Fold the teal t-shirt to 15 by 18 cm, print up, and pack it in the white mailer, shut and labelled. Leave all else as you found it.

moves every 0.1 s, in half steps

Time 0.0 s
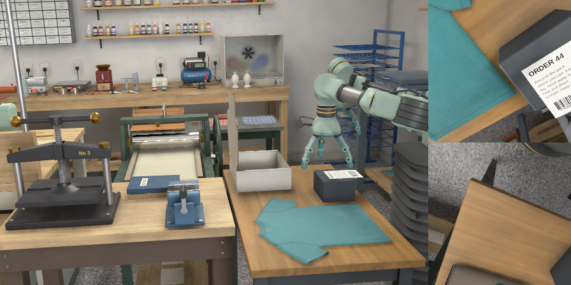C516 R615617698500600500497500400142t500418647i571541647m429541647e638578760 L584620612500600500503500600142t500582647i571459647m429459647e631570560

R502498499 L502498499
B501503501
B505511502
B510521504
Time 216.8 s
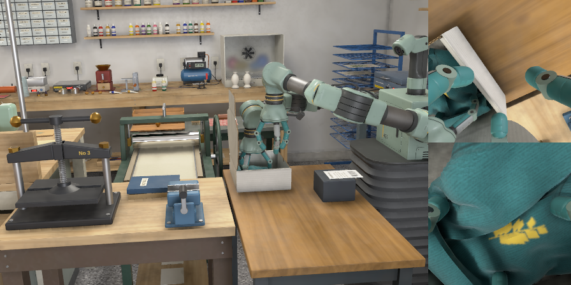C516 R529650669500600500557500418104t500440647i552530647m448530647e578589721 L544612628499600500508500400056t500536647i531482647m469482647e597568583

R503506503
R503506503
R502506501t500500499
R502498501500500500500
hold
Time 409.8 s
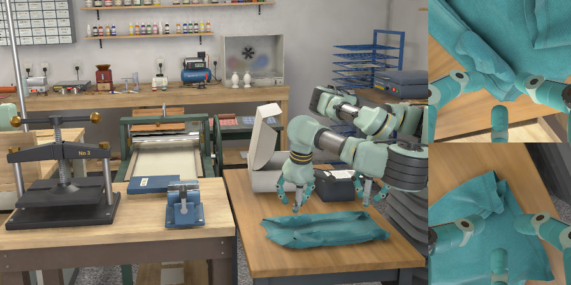C516 R607636571498599517556515419034t500475647i522512647m478513646e587574628 L551634560495596527497527404034t500525647i521488647m478488647e601585492

R506498452489484499500 L508494477486510502500
R505498448489482497500 L510494476486510502500
R507500446489482497500 L511494474488510502500
R506500444489482497500 L511494474487510500500
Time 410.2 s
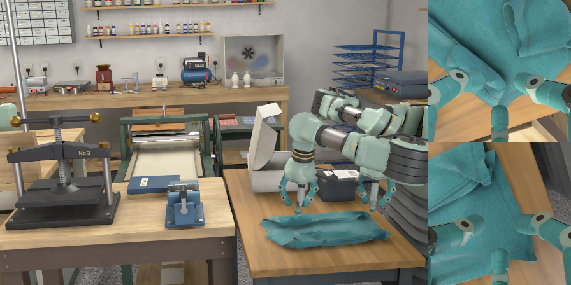C516 R608637561499599510565509424034t500475647i522512647m478513646e588575623 L553633555496598519491519402034t500525647i521488647m478488647e602581492

R505498442489484499500 L511494474487510500500
R506498444489484499500 L510496476488510502500
R505498448489486499500 L510496476488508502500
R506498452489486499500 L510496478490508501500
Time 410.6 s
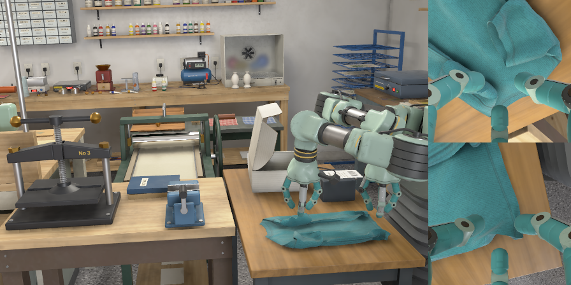C516 R609637551499600505572504430034t500475647i522512647m478513646e589576616 L554633550496599513485512402034t500525647i521488647m478488647e603579491

R506498457491488498500 L509496483492506500500
R504498463493490498500 L509496487492506500500
R503498474496492499500 L506496492
R503498482496494499500 L505496494496502501500
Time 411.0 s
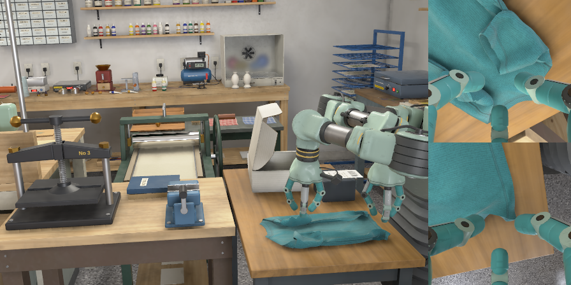C516 R609637545500600501576500435034t500475647i522512647m478513646e590577612 L555633548497600509482508402034t500525647i521488647m478488647e604577490

L504498499498502501500
hold
L502498501
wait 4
R501498504
hold
hold
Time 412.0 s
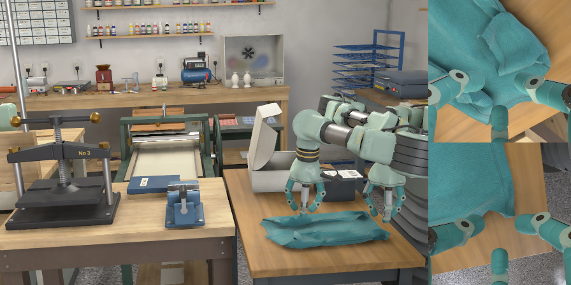C516 R609637544500600500576500435034t500475647i522512647m478513646e590578611 L555633547497600508482508402034t500525647i521488647m478488647e604576490

R503498503
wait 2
R502500501 L506500500498502501500
R504502499 L510502499498506501500
R505508496 L518508497496512499500
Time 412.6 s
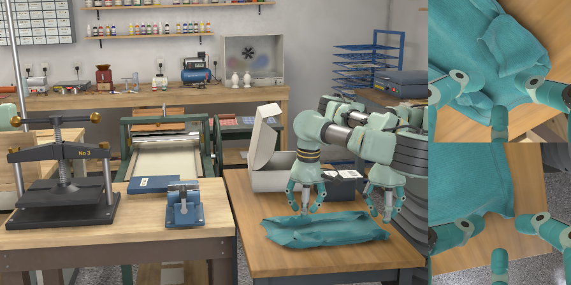C516 R610637544500600500576500435034t500475647i522512647m478513646e590578611 L556633547497600508480507402034t500525647i521488647m478488647e604577489

R507512496 L526514496493518498500
R507516494 L532520495493522498500
R508518493 L534524494491524498500
R508520493 L531526493493524498500
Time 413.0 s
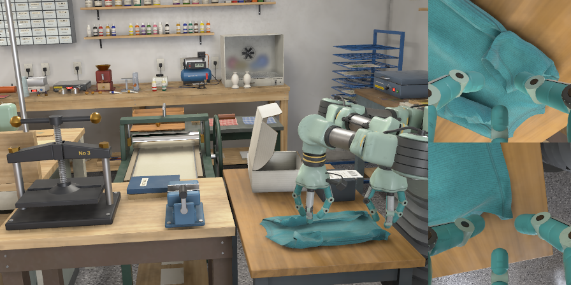C516 R610641543500600500576500435034t500475647i522512647m478513646e590580610 L561637546498600504467503406034t500525647i521488647m478488647e604577488

R508522493501502502500 L529528493493522498500
R507522496 L524526497493518498500
R506520498 L518524499496512499500
R504518501 L511524501498508499500
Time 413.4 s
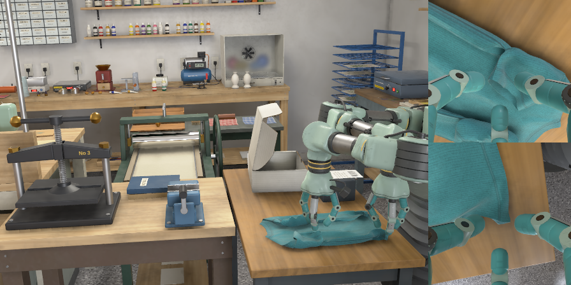C516 R611645541499600500576501435034t500475647i522512647m478513646e590582608 L565642545500600500458500409034t500525647i521488647m478488647e605578487

R502518501 L506524500
R502520501 L502524501
R501522502 L502524501
R501520502 L502522501
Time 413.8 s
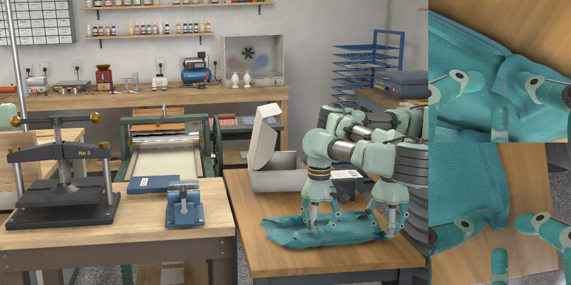C516 R611649541500600500576501435034t500475647i522512647m478513646e590585607 L565647544500600500457500410034t500525647i521488647m478488647e604581487

R501518502 L503520503
R502512501 L503516503
R503508503 L502512501
hold
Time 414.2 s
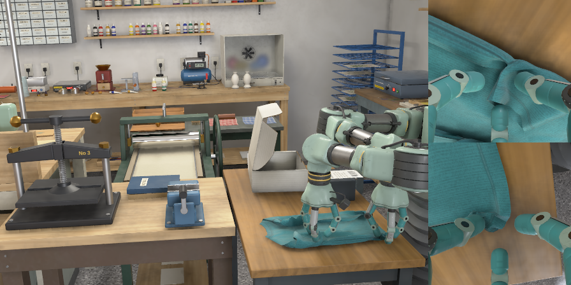C516 R611651541500600500576501435034t500475647i522512647m478513646e589587607 L565650544500600500457500410034t500525647i521488647m478488647e604583486

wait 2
R502498501
Lt500499500i499501500m501501500
Lt500492497i489506495m511506495
Lt500484493i480512489m520512489
Lt500481491i477513486m523513486
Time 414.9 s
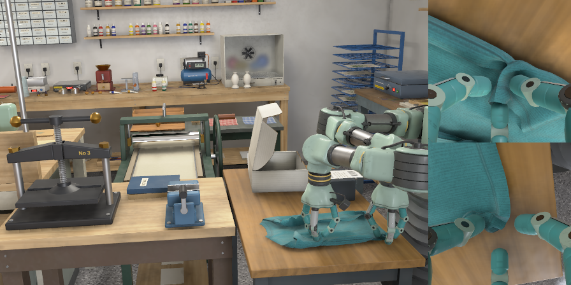C516 R611651541500600500576501435034t500475647i522512647m478513646e589587607 L565650544500600500457500410013t500516644i511493642m488493642e604584486

Lt500486493i483510489m518510489
L501498504t500488494i484508490m516508490
Lt500488494m517509490
Lt500486493i482509488m518509488
L502498501t500485492i481510487m519510487
Lt500484491m520510486
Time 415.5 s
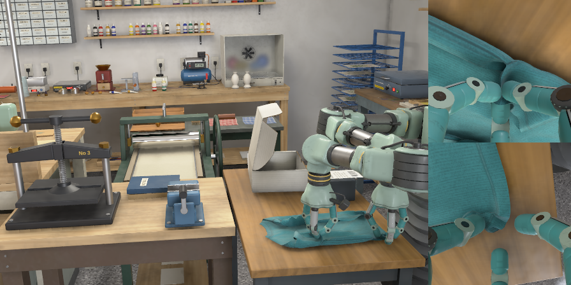C516 R611651541500600500576501435034t500475647i522512647m478513646e589587607 L565650544500600500457500410001t500510643i507497641m493497641e604584486

Li480510486
Lt500484490i480511485m521511485
Lt500483490
Lm521511484
Li479511485
hold
Li479511484
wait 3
Rt500499500
R501500502
R501502502
R502504501
